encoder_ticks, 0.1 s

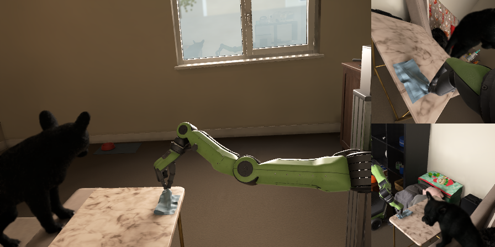R joints 125 107 42 -96 -56, -111 -806 645, 5 -3 -100, 48 -88 5, 0, tips 15 39 125, 16 53 126, 6 45 63, -10 43 56. Torso joints 230. Camera 953 -524 1221, -94 -16 -29, -14 99 -10
3471,3271,2522,955,1409,0,15,39,125,16,53,126,6,45,63,-10,43,56,230

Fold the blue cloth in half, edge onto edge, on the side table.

3468,3268,2536,939,1412,0,16,52,121,18,40,121,6,45,63,-10,43,56,230
